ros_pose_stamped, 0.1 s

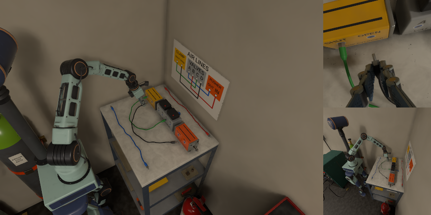R 556 327 932, 31 2 -95, 7 -100 0, 13. Base. Camera 132 -599 1947, 37 59 -72, 86 -51 2
pose: {position: {x: 0.5561, y: 0.3265, z: 0.9323}, orientation: {x: -0.987, y: -0.032, z: -0.156, w: 0.005}}
gripper: {position: 0.0133}
base: {forward: 0.0000, left: 0.0000, turn_left: 0.000}

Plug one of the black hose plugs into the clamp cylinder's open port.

pose: {position: {x: 0.5752, y: 0.3257, z: 0.9273}, orientation: {x: -0.987, y: -0.006, z: -0.161, w: 0.001}}
gripper: {position: 0.0002}
